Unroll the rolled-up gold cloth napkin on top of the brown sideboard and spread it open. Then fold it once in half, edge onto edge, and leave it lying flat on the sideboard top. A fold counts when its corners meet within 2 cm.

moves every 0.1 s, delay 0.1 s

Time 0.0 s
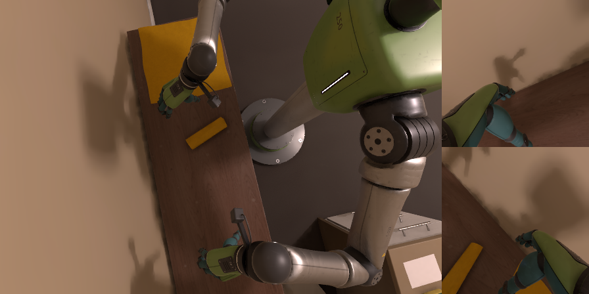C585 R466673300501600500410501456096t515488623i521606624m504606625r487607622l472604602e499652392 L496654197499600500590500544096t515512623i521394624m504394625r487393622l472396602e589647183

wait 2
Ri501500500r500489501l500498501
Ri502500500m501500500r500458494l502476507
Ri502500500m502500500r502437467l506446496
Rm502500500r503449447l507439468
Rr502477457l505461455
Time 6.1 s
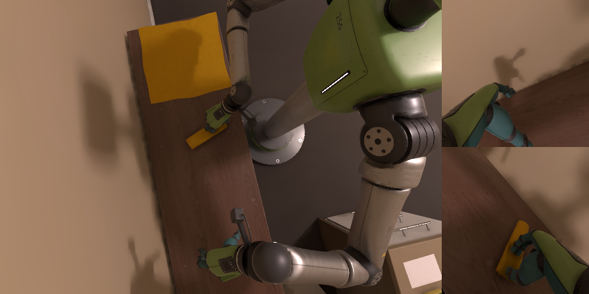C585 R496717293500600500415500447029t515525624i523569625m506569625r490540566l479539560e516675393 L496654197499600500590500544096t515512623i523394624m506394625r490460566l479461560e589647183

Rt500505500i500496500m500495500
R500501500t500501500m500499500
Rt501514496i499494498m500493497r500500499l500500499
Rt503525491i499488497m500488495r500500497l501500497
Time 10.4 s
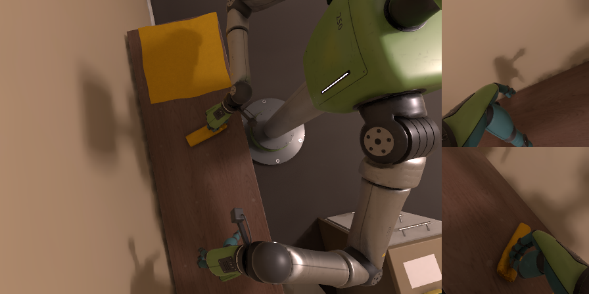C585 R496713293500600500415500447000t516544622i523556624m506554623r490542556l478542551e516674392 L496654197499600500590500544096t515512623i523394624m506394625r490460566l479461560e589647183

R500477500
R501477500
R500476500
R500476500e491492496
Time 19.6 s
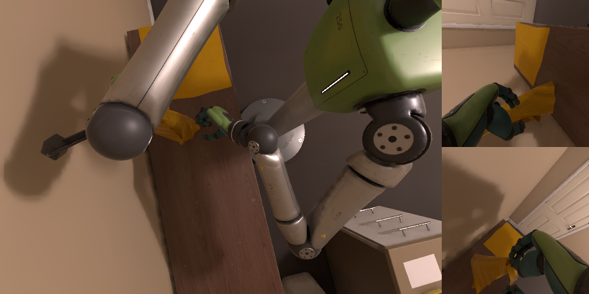C585 R455614284499600500466499594000t516546622i523554624m505552624r490543556l478542551e510572331 L484661281425563478520489403034t515478624i523429625m506429625r490460566l478461559e556656196

hold
hold
hold
hold
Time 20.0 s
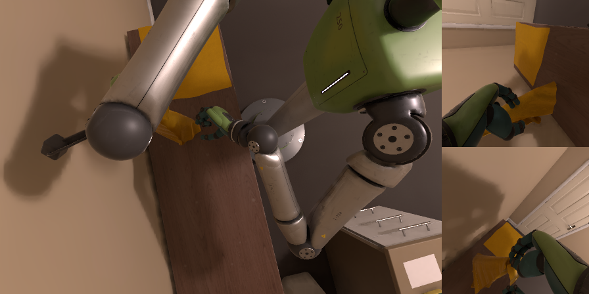C585 R455614284499600500466500594000t516546622i523554624m505552624r490543556l478542551e510572331 L484661281425563478520489403034t515478624i523429625m506429625r490460566l478461559e556656196

hold
hold
hold
hold
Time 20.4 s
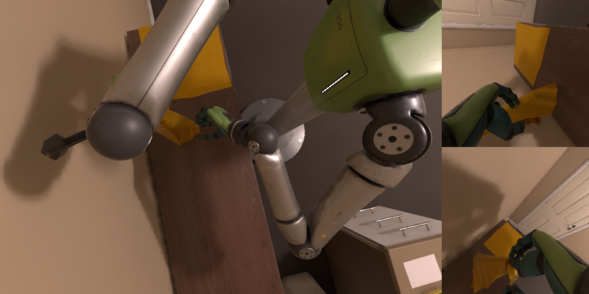C585 R455614284499600500466500594000t516546622i523554624m505552624r490543556l478542551e510572331 L484661281425563478520489403034t515478624i523429625m506429625r490460566l478461559e556656196

hold
hold
hold
hold
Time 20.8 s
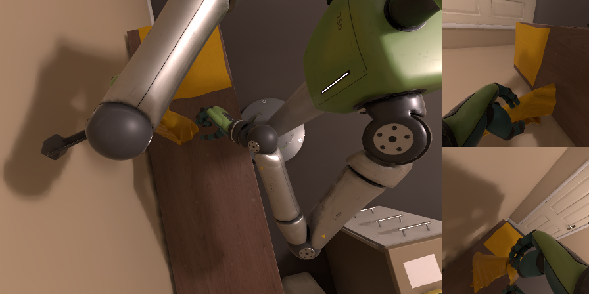C585 R455614284499600500466500594000t516546622i523554624m505552624r490543556l478542551e510572331 L484661281425563478520489403034t515478624i523429625m506429625r490460566l478461559e556656196

hold
hold
hold
hold
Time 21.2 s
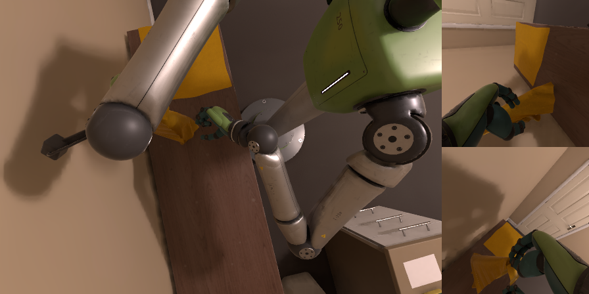C585 R455614284499600500466499594000t516546622i523554624m505552624r490543556l478542551e510572331 L484661281425563478520489403034t515478624i523429625m506429625r490460566l478461559e556656196

hold
hold
hold
hold
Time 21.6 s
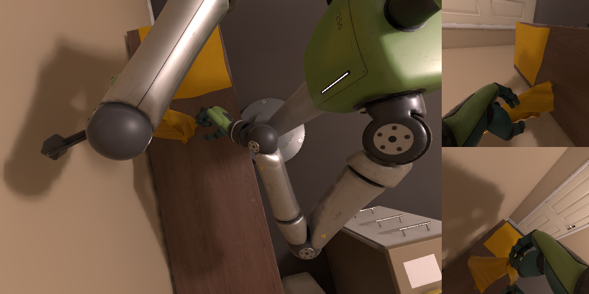C585 R455614284499600500466500594000t516546622i523554624m505552624r490543556l478542551e510572331 L484661281425563478520489403034t515478624i523429625m506429625r490460566l478461559e556656196

hold
hold
hold
hold
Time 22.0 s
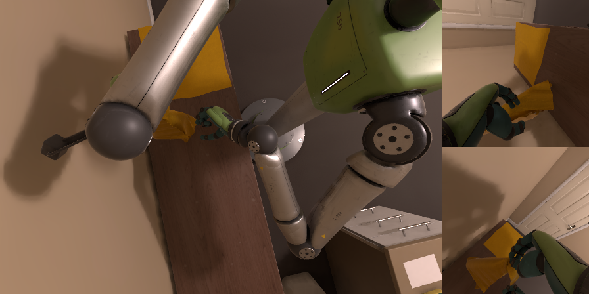C585 R455614284499600500466500594000t516546622i523554624m505552624r490543556l478542551e510572331 L484661281425563478520489403034t515478624i523429625m506429625r490460566l478461559e556656196

hold
hold
hold
hold
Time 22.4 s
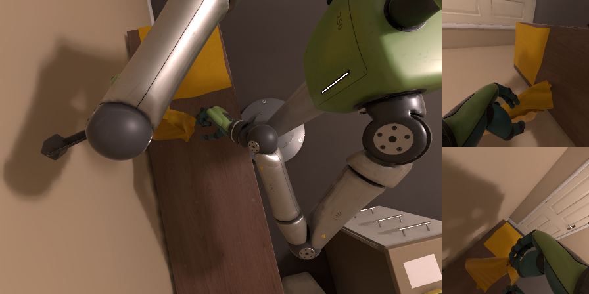C585 R455614284499600500466500594000t516546622i523554624m505552624r490543556l478542551e510572331 L484661281425563478520489403034t515478624i523429625m506429625r490460566l478461559e556656196

hold
hold
hold
hold
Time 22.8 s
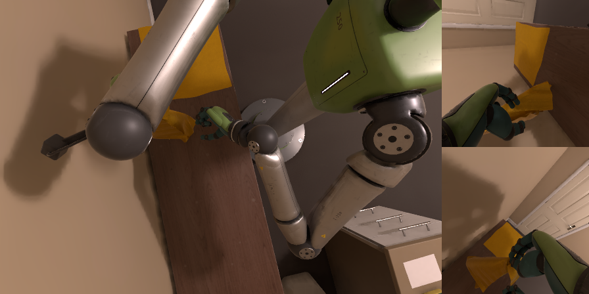C585 R455614284499600500466500594000t516546622i523554624m505552624r490543556l478542551e510572331 L484661281425563478520489403034t515478624i523429625m506429625r490460566l478461559e556656196

hold
hold
hold
hold
